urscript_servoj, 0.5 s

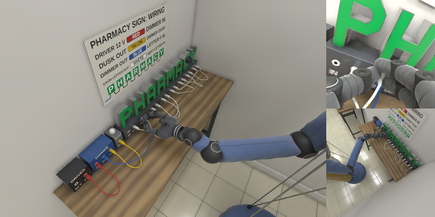R joints 6 3 -42 98 47 -27 67, 818 25 918, 96 -5 -26, 4 -94 33, 0, tips 0 -11 175, 15 0 175, -15 12 179. Torso joints 880. Base. Camera 427 470 1608, 38 -58 -72, -83 -56 1
servoj([0.1045, 0.0532, -0.7347, 1.7127, 0.8167, -0.4669, 1.1631])
rq_move(255)
set_thumb([0.000, -0.011, 0.175])
set_index([0.015, 0.000, 0.175])
set_middle([-0.015, 0.012, 0.179])
set_torso([0.880])
set_base([0.000, 0.000, 0.0000])

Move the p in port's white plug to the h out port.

servoj([0.0762, 0.1240, -0.6745, 1.7358, 0.6945, -0.4661, 1.3635])
set_thumb([0.000, -0.001, 0.171])
set_index([0.015, -0.002, 0.174])
set_middle([-0.015, -0.001, 0.173])
set_base([0.000, 0.000, -0.0001])
